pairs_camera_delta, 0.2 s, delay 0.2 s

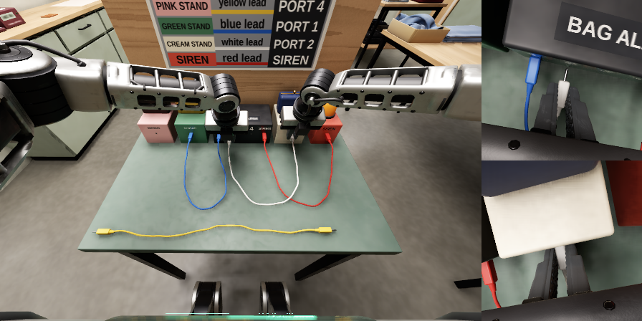R 169 -83 577, 1 35 94, 100 1 -1, 11. L -36 -69 564, 0 33 94, 100 1 0, 11. Base. Head 0 50. Camera 448, 0 -64 -77

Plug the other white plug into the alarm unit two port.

R: position x=+0 y=-8 z=+6 rotation rx=+0.7 ry=+0.0 rz=+0.1 grip=-11 | L: position x=+0 y=+0 z=+1 rotation rx=-0.1 ry=+0.0 rz=+0.0 grip=-11 | base forward=+0 left=+0 turn_left=+0.0
